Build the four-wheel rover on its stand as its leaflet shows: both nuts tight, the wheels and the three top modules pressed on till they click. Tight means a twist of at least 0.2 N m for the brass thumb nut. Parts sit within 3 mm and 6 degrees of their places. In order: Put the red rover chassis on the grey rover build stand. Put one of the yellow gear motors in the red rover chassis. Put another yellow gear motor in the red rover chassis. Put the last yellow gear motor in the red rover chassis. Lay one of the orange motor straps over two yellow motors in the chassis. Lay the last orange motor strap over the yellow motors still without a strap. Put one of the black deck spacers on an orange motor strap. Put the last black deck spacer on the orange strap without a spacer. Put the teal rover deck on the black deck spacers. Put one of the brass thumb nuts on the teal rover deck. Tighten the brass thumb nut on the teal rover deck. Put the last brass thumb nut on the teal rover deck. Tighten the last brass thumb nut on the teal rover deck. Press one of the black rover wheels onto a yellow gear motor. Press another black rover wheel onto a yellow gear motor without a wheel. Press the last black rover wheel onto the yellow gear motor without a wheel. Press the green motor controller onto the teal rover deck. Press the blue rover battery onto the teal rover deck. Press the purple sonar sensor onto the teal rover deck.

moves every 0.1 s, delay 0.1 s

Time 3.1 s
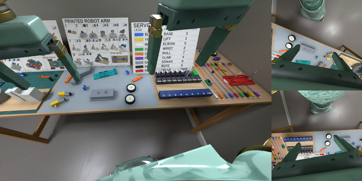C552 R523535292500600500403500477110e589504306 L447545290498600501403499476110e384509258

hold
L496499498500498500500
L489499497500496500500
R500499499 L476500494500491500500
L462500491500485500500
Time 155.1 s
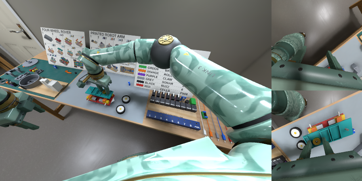C552 R454610332500600501403500523036e522538314 L392602287501600502473498596069e363544221

R500500499500446500500
R500500499500446500500
R500499500500450500480
R501499499500469500500
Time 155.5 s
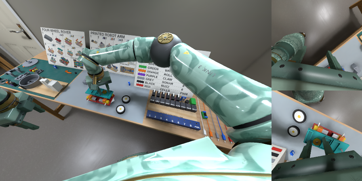C552 R454610332499600500415499448024e522536314 L392602287501600502473498596069e363544221

R501499500500489500500
R501499500500498500500
hold
hold
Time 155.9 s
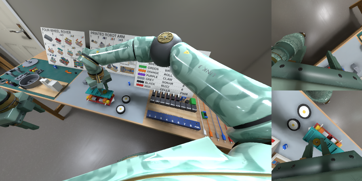C552 R454610332499600500421499439024e522536314 L392602287501600502473498596069e363544221

R501499499500522500500
R501499499500544500500e502506501
R501499499500553500500
R501499500500553500500
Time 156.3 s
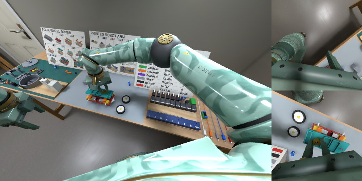C552 R454610332499600501401500486024e522538314 L392602287501600502473498596069e363544221

R501499500500553500500
R501499500500553500500
R501499500500553500500
R501499500500553500500
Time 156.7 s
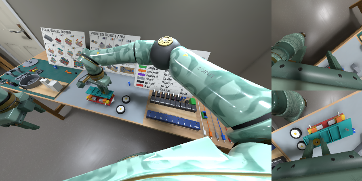C552 R454610331500600501420500559024e522539314 L392602287501600502473498596069e363544221

R501499500500553500500
R501499500500553500500
R501499500500553500500
R501499500501553500500
